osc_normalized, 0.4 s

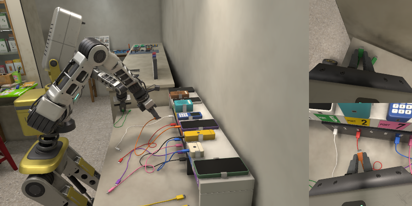R 473 53 124, 46 16 -87, 33 -94 0, 15. L 278 438 17, -6 49 -87, 99 12 0, 15. Base. Camera 393 -988 610, 7 93 -37, 99 -10 -6

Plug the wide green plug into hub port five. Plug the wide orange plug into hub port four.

[0.270, -0.097, -0.207, 0.003, 0.007, -0.422, 1.00, 0.000, 0.000, 0.000, 0.000, 0.000, 0.000, 1.00, 0.000, 0.000, 0.000]
